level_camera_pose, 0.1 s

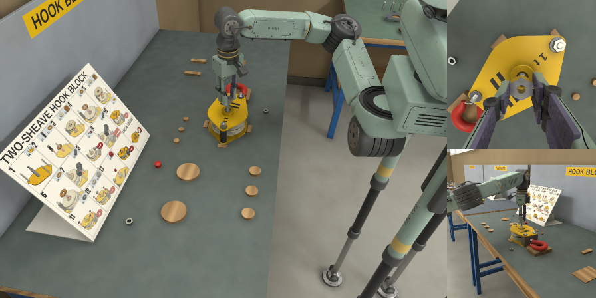R 12 633 927, 1 100 0, -81 1 -59, 30. Base. Camera 1603, 0 68 73, 100 0 0
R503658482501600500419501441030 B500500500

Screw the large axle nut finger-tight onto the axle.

R503659482500600500419501441014
